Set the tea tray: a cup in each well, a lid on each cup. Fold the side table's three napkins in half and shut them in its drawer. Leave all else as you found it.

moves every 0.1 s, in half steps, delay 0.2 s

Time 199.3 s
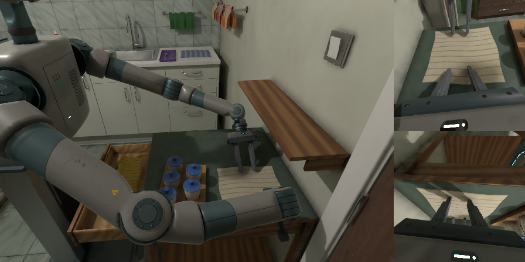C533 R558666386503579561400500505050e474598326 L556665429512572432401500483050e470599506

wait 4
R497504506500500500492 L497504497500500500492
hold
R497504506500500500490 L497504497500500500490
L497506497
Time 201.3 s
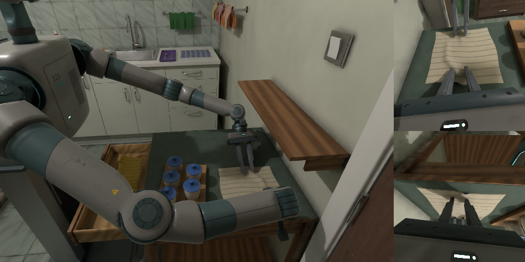C533 R558666386503579562400500505032e474598326 L556666428512572431401500483032e471600506

R497506503500500500493 L496506498500500500493
hold
hold
R498508504
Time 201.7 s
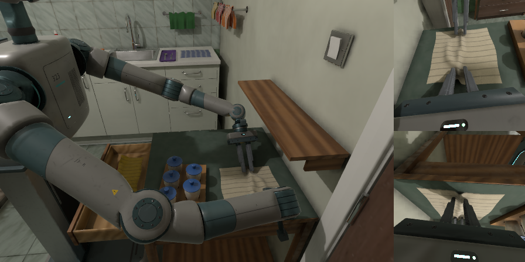C533 R558666386503578562400500505025e474598326 L556665428512572431402500483025e471600506

R497506503499500499494 L496508498501500501495
hold
R499506501
R499506501499500501500
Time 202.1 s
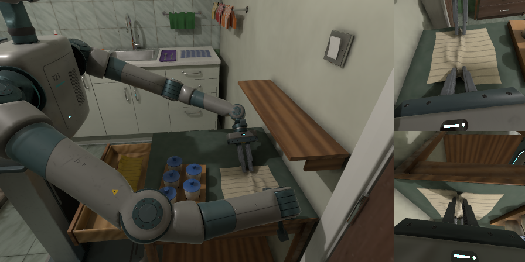C533 R558666387504578562400500505020e474598326 L556665428512572431402500483020e471600505

R499506501499500501493 L496508501500500500493
hold
R499508501 L496508501
L497508500
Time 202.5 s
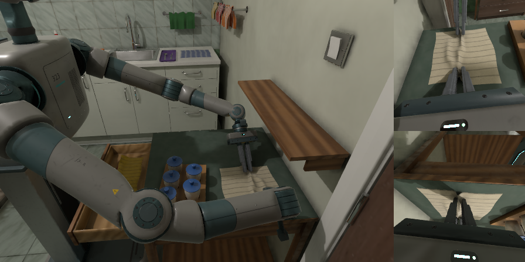C533 R558666387503579562400500505013e474598326 L556665428512571431402500483014e470600506

R499508501500500500496 L497508500501500501495
hold
hold
hold
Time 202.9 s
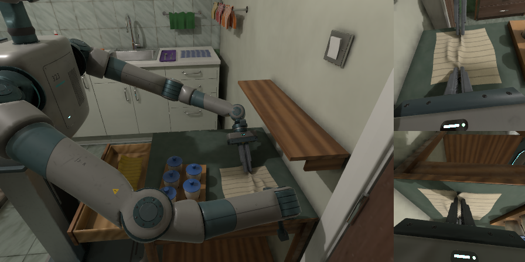C533 R558666387503578562400500505010e474598326 L556665428512571431402500483009e471600505

R499506501
hold
L497508500501500499504
hold
L496508501501500501497
L496508501501500501500
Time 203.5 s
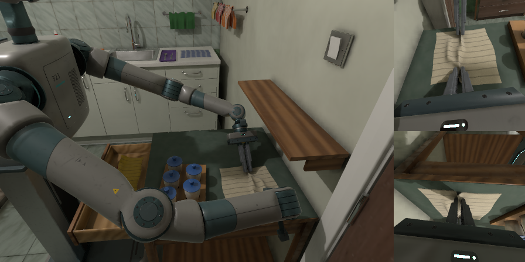C533 R558666387503578562400500505010e474598327 L556665428513571431402501483012e470600506

hold
hold
hold
R499504501 L496502501
R499500501499500499496 L497496500501500501497
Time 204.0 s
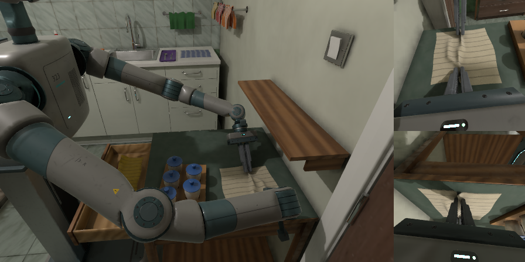C533 R558666387503578562400500505009e474598327 L556665428513572431402500483009e470600505

hold
R496500501499500499505 L497496500500500500505
hold
hold
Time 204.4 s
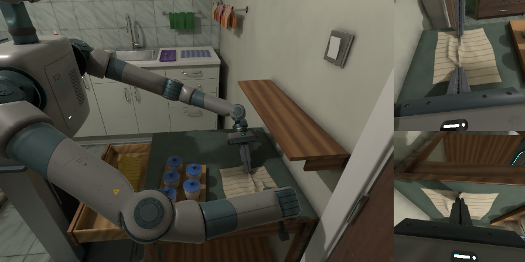C533 R558666387503579562400500505003e474598326 L556665427512572432402500483004e471600506

L496496501
hold
hold
R496500501500500500495 L496498501500500500495
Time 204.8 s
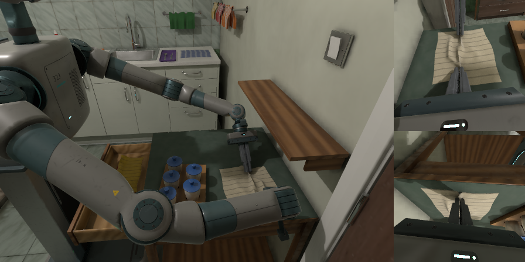C533 R558666387503579562400500505004e474598325 L556665428512572431402500482004e470600506

hold
hold
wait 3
R492492500 L492490500
R483486500 L483484500
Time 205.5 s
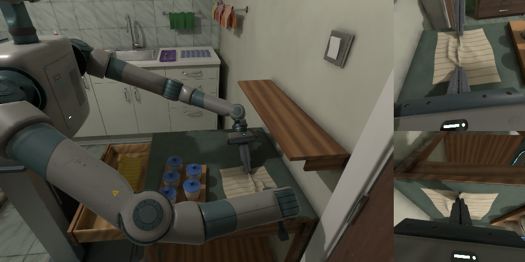C533 R558666387503578562400501505002e474598325 L556665428512572431402500482002e470600506

R475478499 L475476499
R469470499 L466470499
R466466499 L462466501
R466464499 L460466499
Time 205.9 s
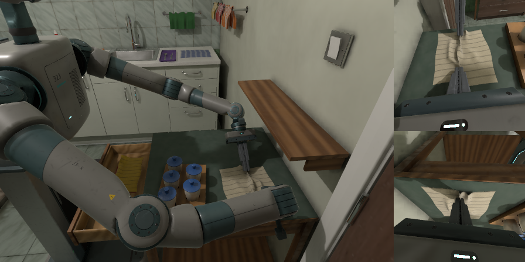C533 R555663386504579561400501505002e471598321 L553662427513572432402500482002e469600511

R466460499 L460462499
R466456496 L462456501
R466450496 L463448499
R466446496 L466444499e499476531
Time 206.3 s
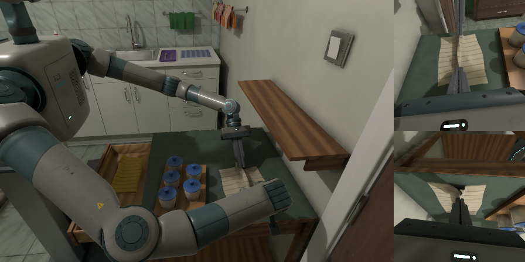C533 R550657386504579561400501505002e468597313 L547656427513572432402500482002e467599519

R468442498 L468444498
R469440499 L469442499
R469442499 L466442499
R466442499 L466442499
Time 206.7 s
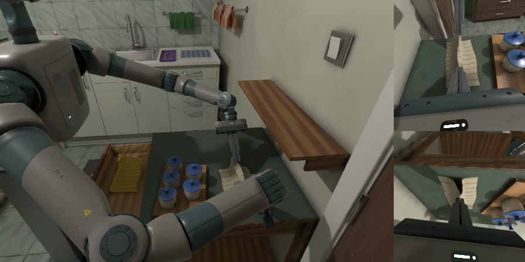C533 R545648385504579562400501505002e465594307 L542647427513572432402500482002e466595525

R466442499 L469442499
R467438501 L473440501
R470434501 L473438501
R475430499 L473434501e505466517
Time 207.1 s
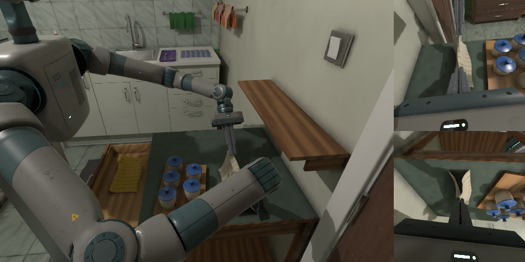C533 R540639385504579561400501505002e463591302 L537638426513572432402500482002e465591530

R477426499 L476426501
R480422500 L479420501
R483418502 L482420501
R483418502 L482420501
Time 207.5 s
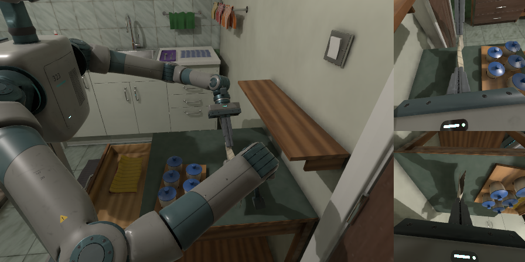C533 R536627385504579562400501505002e462586298 L533626426513572432402500482002e466585534

R479420504 L479422501
R472424502 L472424502
R457432505 L457434505
R445444506 L443442504e492470527
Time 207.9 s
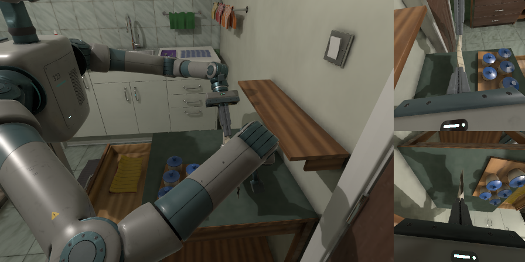C533 R533614385504579562400501505002e462580296 L530614426513572432402500482002e467579536

R432458507 L432458507
R423470507 L425470508
R419480508 L421482509
R419486511 L418486509
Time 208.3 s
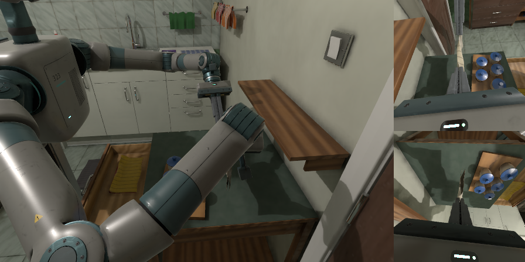C533 R523606386504579561400501505002e459577291 L520606427513572432402501482002e464575542

R422488511 L421488509
R429488510 L425488508
R442490506 L440490507
R455492505 L456492506
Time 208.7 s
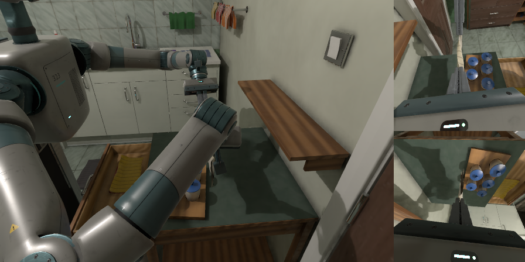C533 R510604387504579562400501505002e453577286 L507604429513572432402501482002e460575548

R472494502 L474494505
hold
R494498503
hold
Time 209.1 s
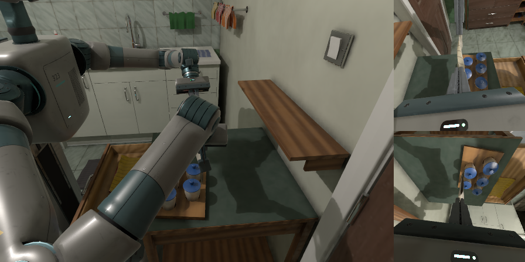C533 R505603388504579562400501505002e451576284 L502603429512572431402500482002e458574550

hold
hold
hold
hold
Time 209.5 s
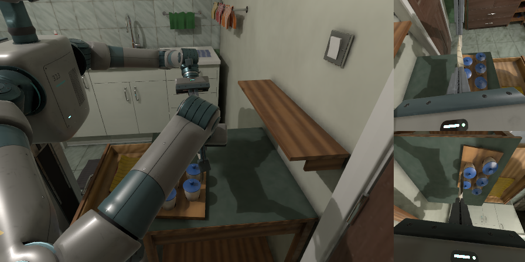C533 R505603388503579562400500505002e451576284 L502603429512572431402500482002e458574550

hold
hold
hold
hold
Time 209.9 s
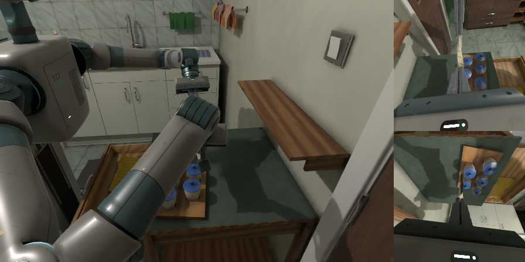C533 R505603388503579562400500505002e451576284 L502603429512572431402500482002e458574550

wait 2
B498500500
B489500500
B477500500
B464500500
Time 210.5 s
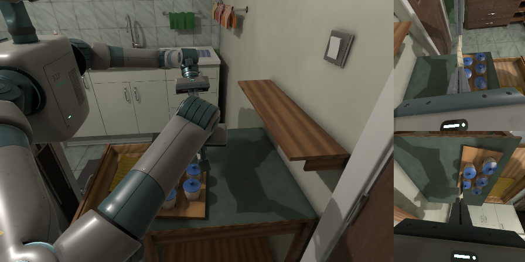C533 R505603388503579562400500505002e450576284 L502603429512572431402500482002e457574550

B453500499
B444500499
B438500499
B436500500
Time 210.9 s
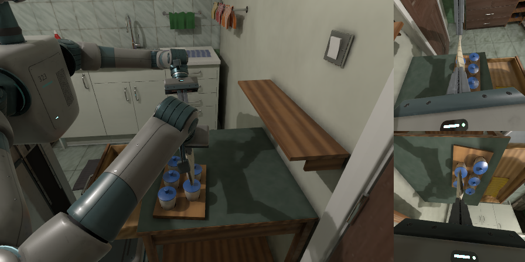C533 R488603387503579562400500505002e430576282 L485603428512572431401500483002e438574549

B436500499
B439500499
B445500499
B454500500
